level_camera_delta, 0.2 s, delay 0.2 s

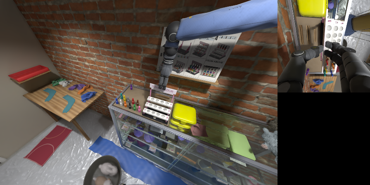R 182 421 563, -2 100 -5, -42 -5 -90, 0, tips 0 -11 175, 15 11 177, -15 11 177. Base. Head 0 40. Camera 1768, 0 65 76, 100 0 0

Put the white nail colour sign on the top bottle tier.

R501505500497499500500t500506497i500493497m500493497 B500500500 E501500
